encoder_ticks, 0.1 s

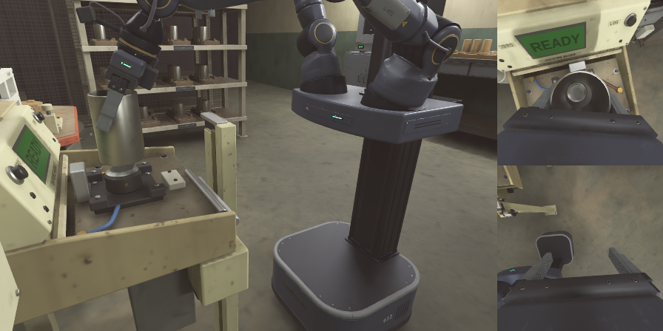R joints 13 5 2 83 -20 88 -11, 400 -385 1149, 0 0 -100, 0 -100 0, 110. L joints -5 70 10 36 -29 52 -3, 773 98 941, 44 -14 -88, -31 -95 0, 83. Torso joints 522. Camera 811 698 1074, -44 -81 -38, -88 47 1
2200,2109,2072,2992,1822,3045,1920,110,1987,2839,2164,2454,1724,2641,2016,83,522

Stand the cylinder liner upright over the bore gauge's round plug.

2201,2108,2071,2993,1822,3045,1920,110,1993,2853,2168,2423,1727,2654,2000,73,522
